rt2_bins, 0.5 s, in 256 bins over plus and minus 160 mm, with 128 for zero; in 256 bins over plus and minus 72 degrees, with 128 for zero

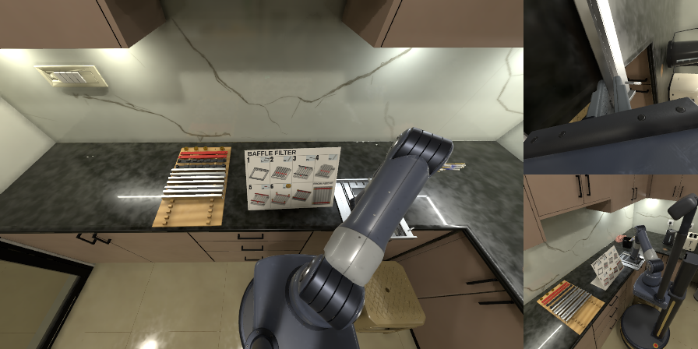R 348 -422 45, 2 -83 -55, 1 -55 83, 11. Base. Head 0 52. Camera 17 152 787, 62 0 -78, 0 -100 0

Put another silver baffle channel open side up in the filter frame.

0 127 128 115 128 128 128 255 128 128 128 128 128
